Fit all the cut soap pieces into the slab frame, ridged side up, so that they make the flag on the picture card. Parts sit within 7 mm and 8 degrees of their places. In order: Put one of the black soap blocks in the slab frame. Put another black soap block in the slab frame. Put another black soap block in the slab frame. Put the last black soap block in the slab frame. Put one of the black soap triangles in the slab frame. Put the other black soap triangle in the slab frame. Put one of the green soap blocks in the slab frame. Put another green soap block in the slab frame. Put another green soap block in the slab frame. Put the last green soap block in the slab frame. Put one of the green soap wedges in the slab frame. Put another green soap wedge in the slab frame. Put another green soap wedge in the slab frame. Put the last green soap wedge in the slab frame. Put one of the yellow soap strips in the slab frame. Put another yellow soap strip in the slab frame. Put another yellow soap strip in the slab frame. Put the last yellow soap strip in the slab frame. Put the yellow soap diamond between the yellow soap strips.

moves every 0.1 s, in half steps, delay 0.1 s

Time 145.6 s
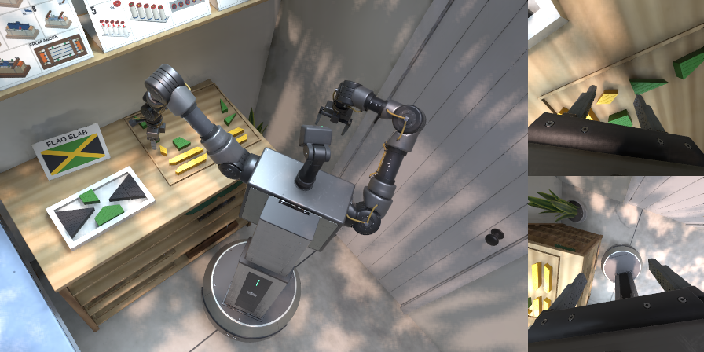C557 R623829522500600500593500464110e663746472 L439877517499600500504500600067e455753486

L549500526500540500500
L549498524502540500500
L551498522502538500500e520492525
L553502521500538500500
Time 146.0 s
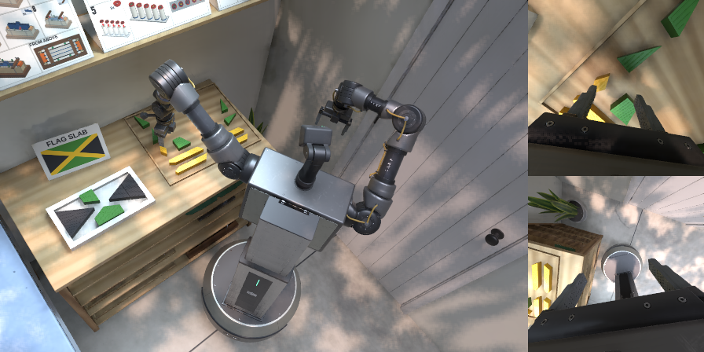C557 R623829522500600500593500464110e663746472 L449877522500600500531500595067e458752491

L552506518500538500500e505506519
L546512515500534498500e489516506
L538514514500528498500
L527514508500522500500
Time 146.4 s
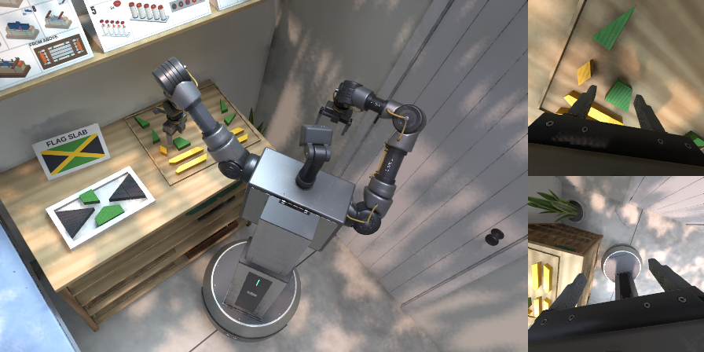C557 R623829522500600500593500464110e663746472 L459879526500600500554500584067e460753495

L521510505500516500500
hold
L506502501
hold
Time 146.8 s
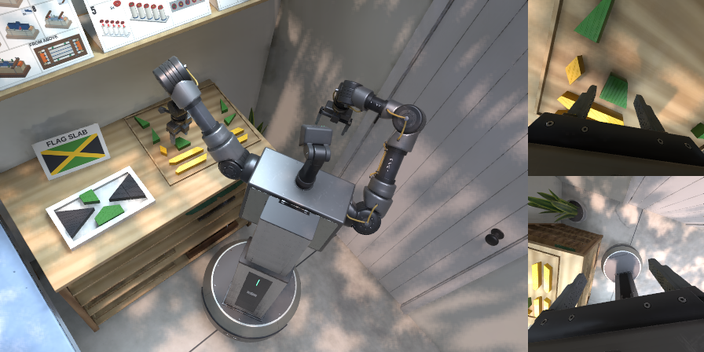C557 R623829522500600500593500464110e663746472 L463881527500600500562500579067e460754498

L500500500
hold
hold
hold
L500498500
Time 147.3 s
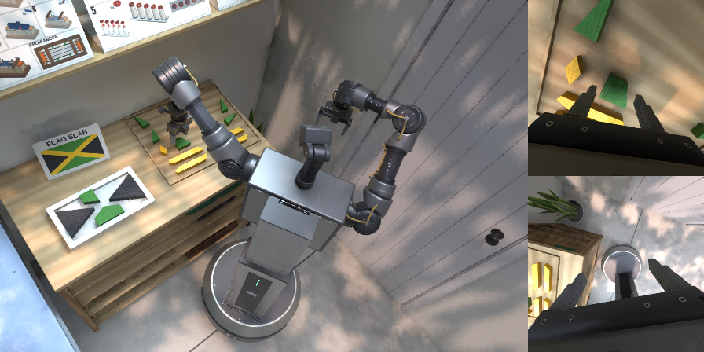C557 R623829522500600500593500464110e663746472 L463881527500600500562500579067e460755498

hold
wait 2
L500508500
L500516498
L500524498
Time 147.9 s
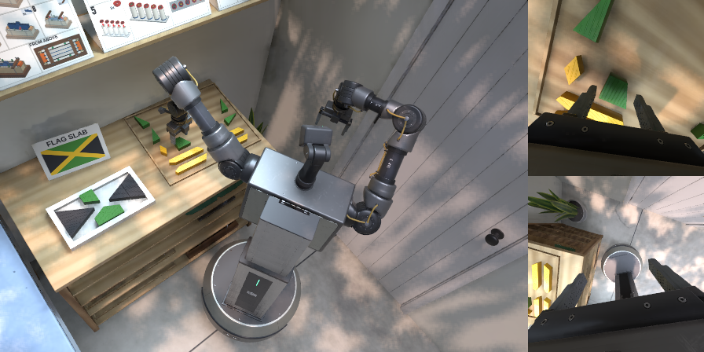C557 R623829522500600500593500464110e663746472 L463882527500600500562500579067e460755498

L502528498
L500526498
L500518500
L500510500
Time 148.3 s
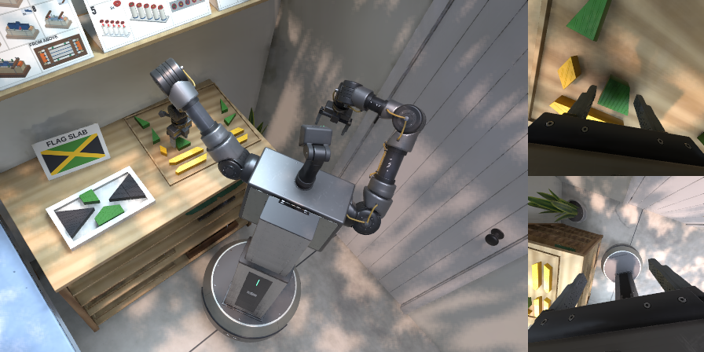C557 R622829522500600500593500464110e663746472 L463887527500600500562500579067e457759501

hold
hold
L502500500500500500496
hold
hold
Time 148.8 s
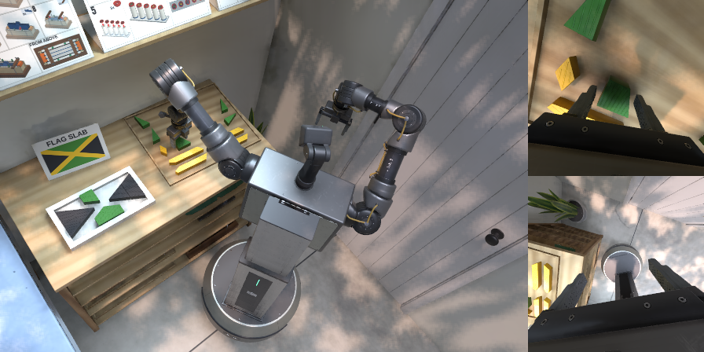C557 R623829522500600500593500464110e663746472 L463888527500600500562500579067e457760501

L500500498500500500496
hold
L500500500500500500496
hold
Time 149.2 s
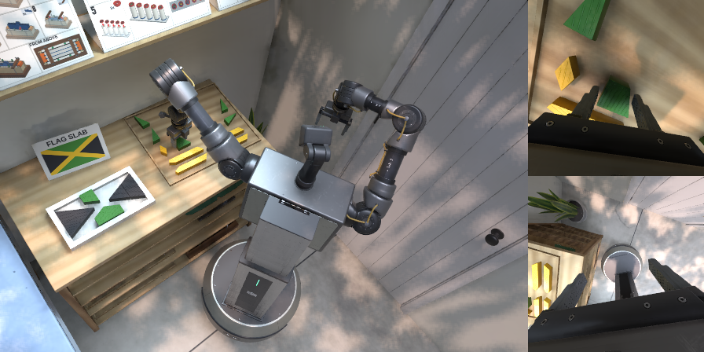C557 R623829522500600500593500464110e663746472 L463888527500600500562500579059e457760501

L500500500500500500496
hold
L500498498500500500496
hold
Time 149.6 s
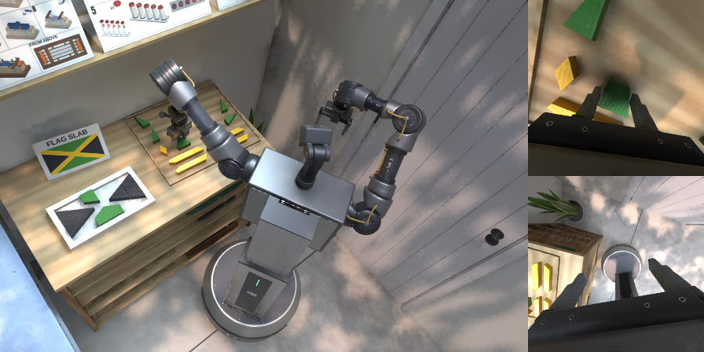C557 R623829522500600500593500464110e663746472 L463888527500600500562500579052e457760501

hold
L500500500
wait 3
L500488500
L500474500
L502456500
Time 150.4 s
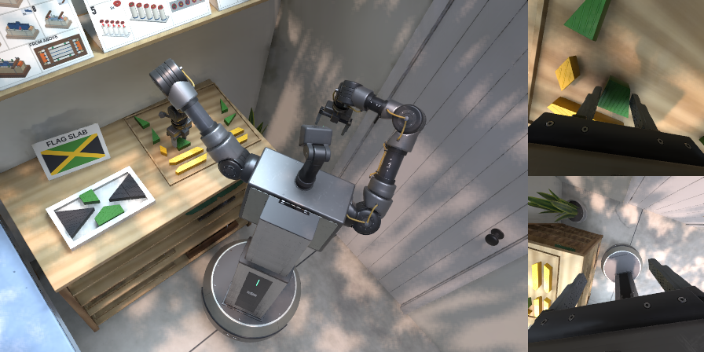C557 R622829522500600500593500464110e663746472 L463886527500600500562500579051e457759500

L500446498500500500506
L488444496500506500500e509464457
L475454492500512500500e494478448
L459472487500518500500
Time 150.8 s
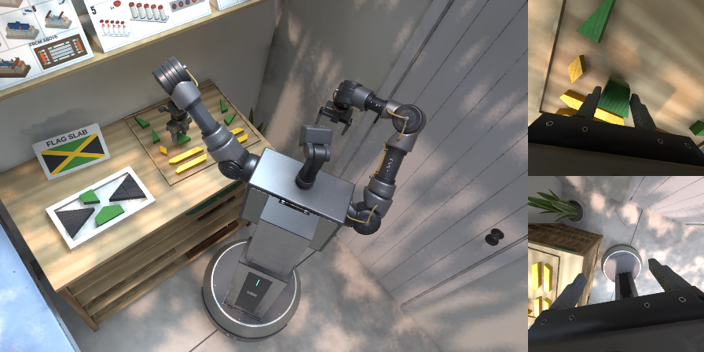C557 R623829522500600500593500464110e663746472 L462877526500600500563500578051e460753495

L445488479500522500500
L433498473500530500500
L424500466500536500500
L419500459500540502500
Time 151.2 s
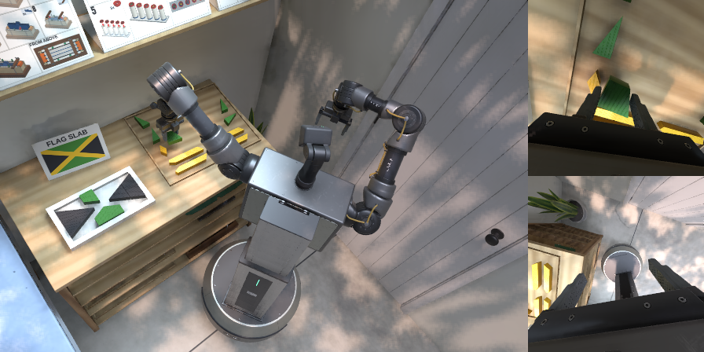C557 R622829522500600500593500464110e663746472 L450874522500600500576499564051e456752485

L418498455500540502500
L421498449500540500500
L425500448500540500500
L428500444500540502500
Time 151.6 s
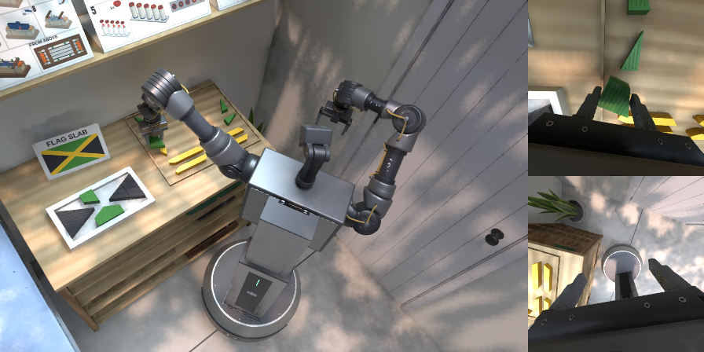C557 R623829522500600500593500464110e663746472 L435874514501600500590499544051e454752480

L432498441500540502500
L433498435500540500500
L436500431500538500500
L438502429500538502500e493506493
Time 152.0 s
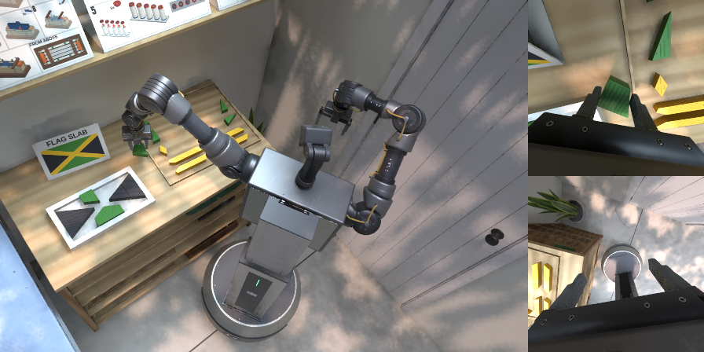C557 R623829522500600500593500464110e663746472 L419874500501600500599499513051e450754473

L443500428500540502500
L445498424500540502500
L449496423500540500500
L452498421498538500500
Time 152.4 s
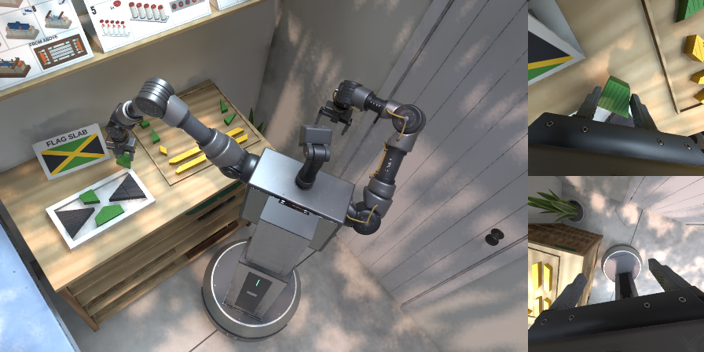C557 R623829522500600500593500464110e663746472 L409874487500600500599500489051e449755471

L454498420498540500500
L458502420500540500500
L462504419500538500500
L469510424500534500500
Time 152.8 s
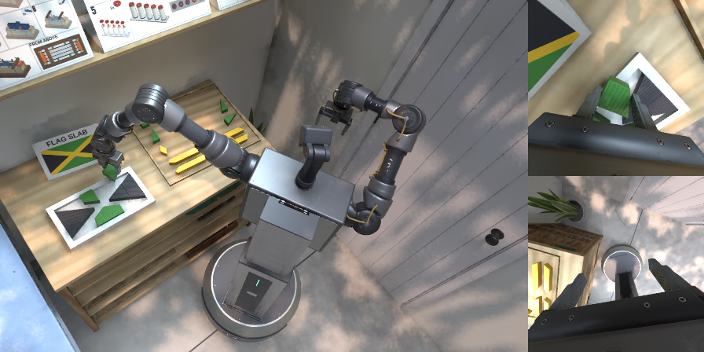C557 R622829522500600500593500464110e663746472 L399874472500600500592500462051e446757467

L476512435500528502500
L483512453500522502500
L487508466500516500500
L495504483e494508485
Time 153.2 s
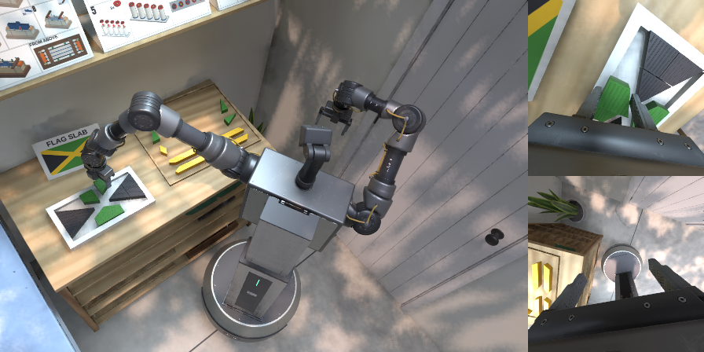C557 R622829522500600500593500464110e663746472 L393876458500600500583500444051e443761462

L499500494
hold
hold
hold
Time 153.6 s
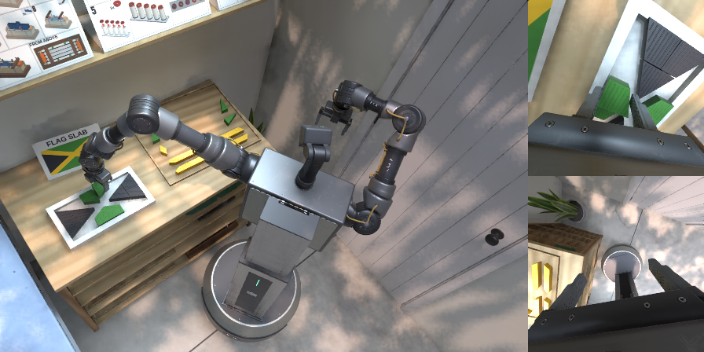C557 R623829522500600500593500464110e663746472 L393877456500600500581500441051e442762460

L500504498
L502508498500502500500
L502516498
L502522498
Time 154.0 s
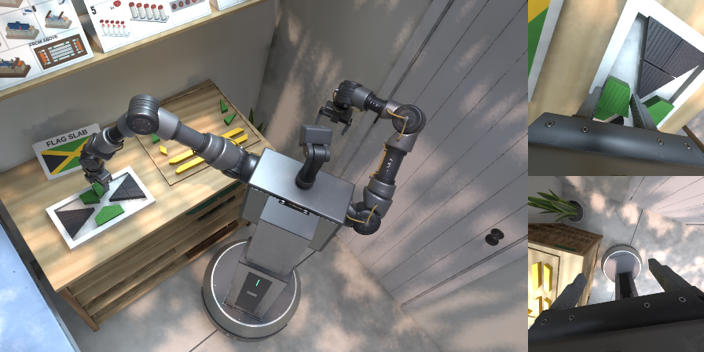C557 R623829522500600500593500464110e663746472 L393879456500600500580500440051e442763460

L500526500
L500526500
L500522500
L498516500
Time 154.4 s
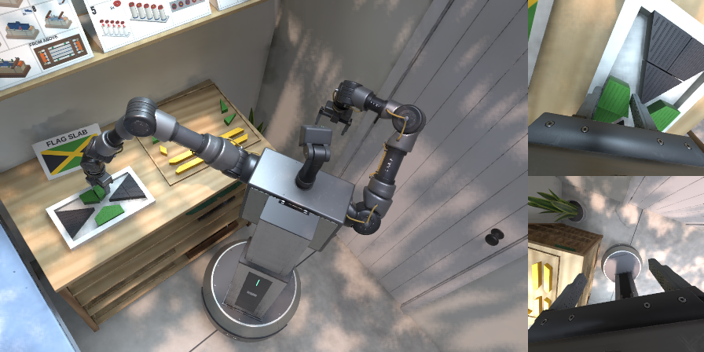C557 R622829522500600500593500464110e663746472 L393884456501600500580500440051e440766460

L496508499
L496502499
L498500500
L498500500
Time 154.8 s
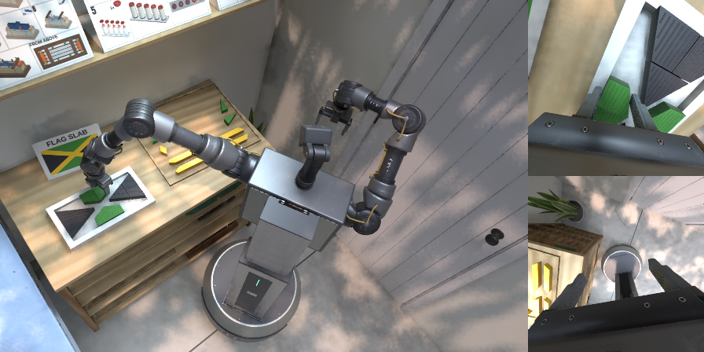C557 R622829522500600500593500464110e663746472 L392885456500600500580500440051e439768460

hold
hold
L500498500
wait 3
L498498500500500500514
L498498500500500500510
hold
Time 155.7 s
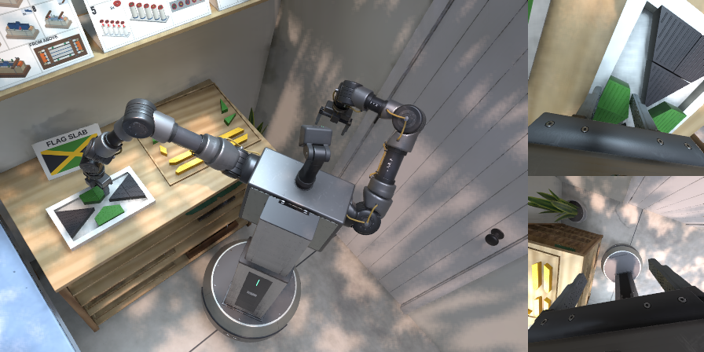C557 R623829522500600500593500464110e663746472 L392885456501600500580500440051e438768461

L500500500
L502498500
L502490500
L500478500
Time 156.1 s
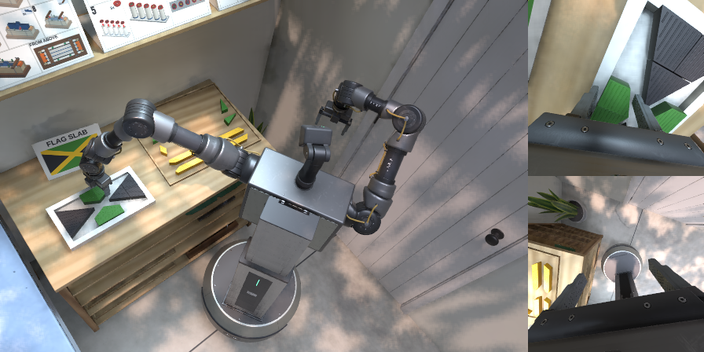C557 R622829522500600500593500464110e663746472 L392885456500600500580500440061e439768461

L500466498
L502460498
L502472500
L502488500
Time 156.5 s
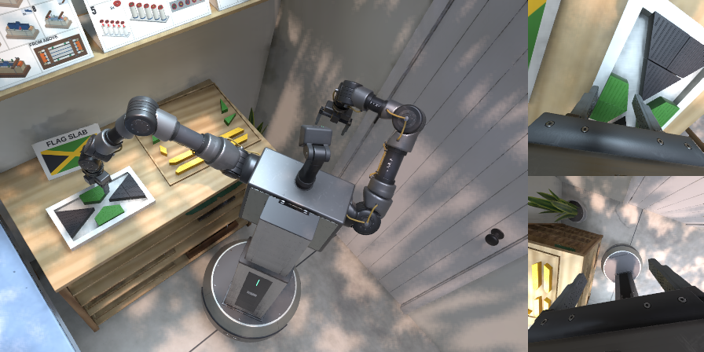C557 R623829522500600500593500464110e663746472 L392879456500600500580500440061e441764461

hold
hold
hold
hold
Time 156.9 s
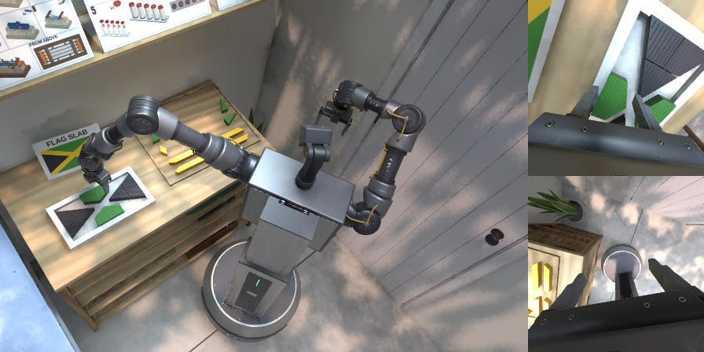C557 R622829522500600500593500464110e663746472 L392878456500600500580500440061e442763461

L504496515
L505494531
L510496552
L518498568500500500497
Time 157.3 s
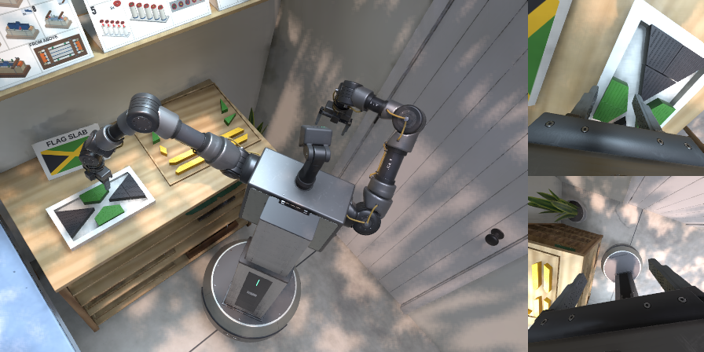C557 R623829522500600500593500464110e663746472 L393877460500600500580500440061e442763462

L525498585500500500507
L533496598500502500506
L538498605500502500507
L544498606500500500506
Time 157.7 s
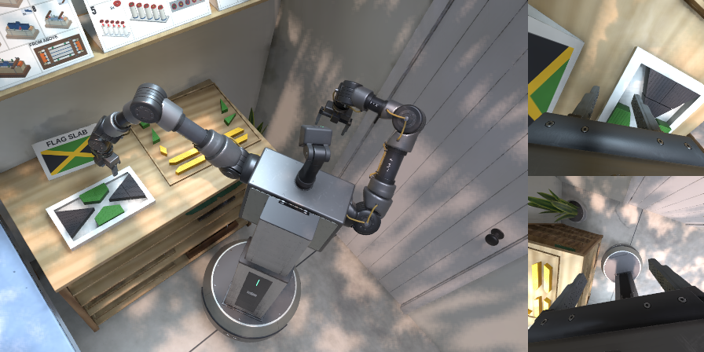C557 R622829522500600500593500464110e663746472 L398877478500600500580500440058e445760471

L547500603
L551500599
L556500596502502500506
L560498595502502500506
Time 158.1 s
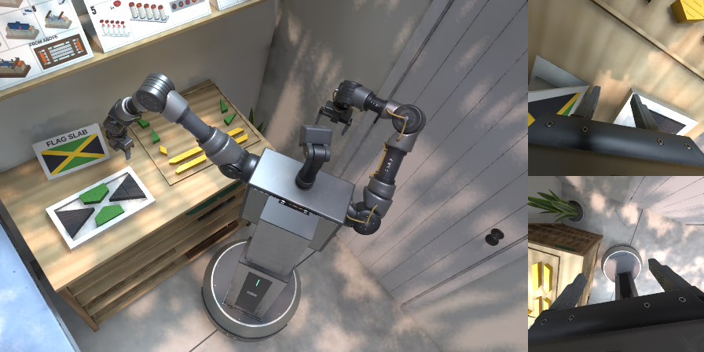C557 R622829522500600500593500464110e663746472 L408877498500600500580500440052e449758481

L564498593500502500506
L566498592500500500506
L569500588500500500505
L572502584
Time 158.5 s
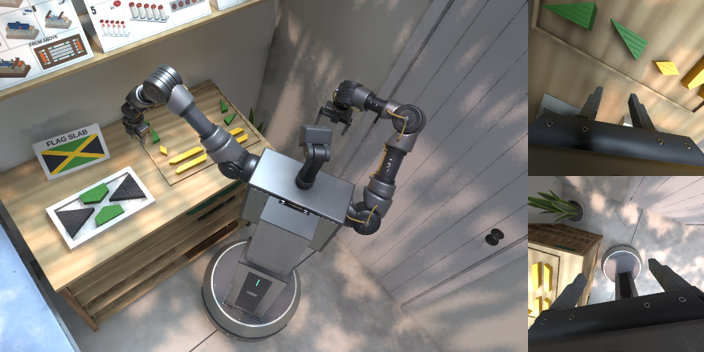C557 R623829522500600500593500464110e663746472 L421877517500600500579500439043e453757490

L576500583
L579498579
L583498574
L588498571
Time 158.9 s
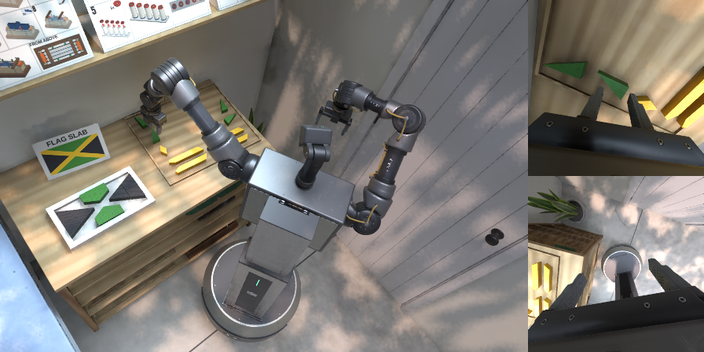C557 R623829522500600500593500464110e663746472 L439877536500600499579500439043e460756500

L588498569
L591500567502502498500
L594502561e515512533
L594502557e513514532
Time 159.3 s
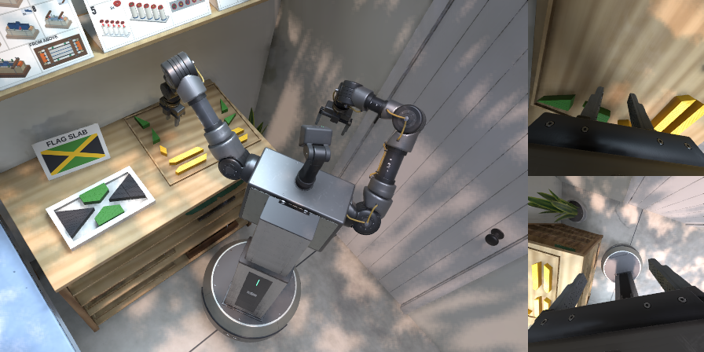C557 R623829522500600500593500464110e663746472 L455877548500600500579500439043e465756507

L595500554e511518532
L599500554e512524536
L603498551e520522540
L604498547e530520543
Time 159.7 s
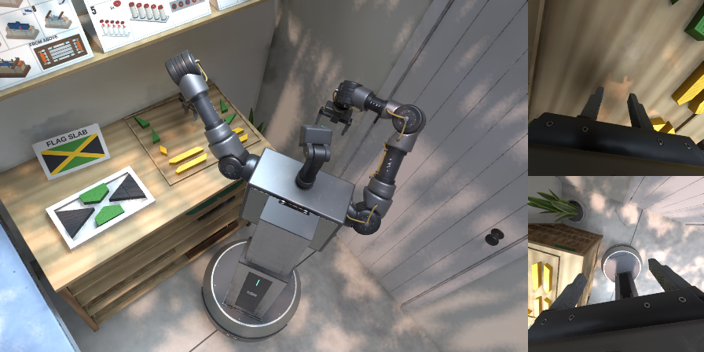C557 R623829522500600500593500464110e663746472 L475877559500600500579500439043e468760514

L605498539500502500500e534520544
L608500533e532524543
L609502527e533526546
L608506523e533532546
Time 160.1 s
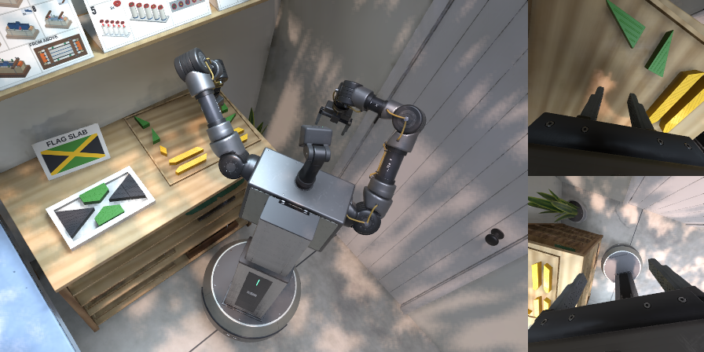C557 R623829522500600500593500464110e663746472 L497877566500600500578500438043e474764523

L595512517e534532544
L579516513
L561514510e530520529
L544510505e515524521
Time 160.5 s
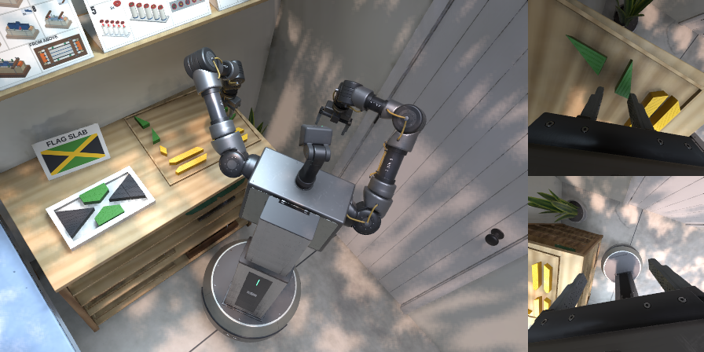C557 R623829522500600500593500464110e663746472 L515880570500600500578500438043e482770532

L524506502
hold
hold
hold
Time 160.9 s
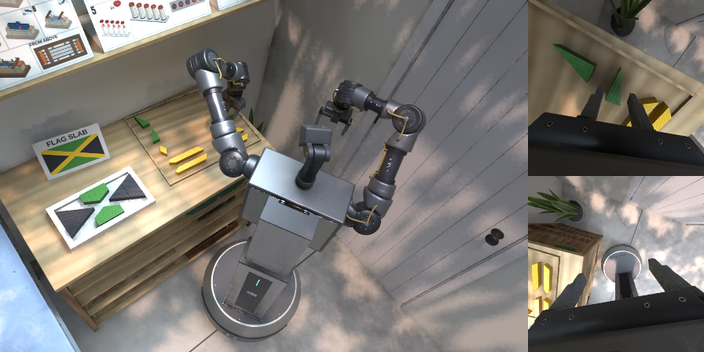C557 R622829522500600500593500464110e663746472 L520881570500600500578500438043e485773535

L500508500
L500516500
L500526500
L500528500
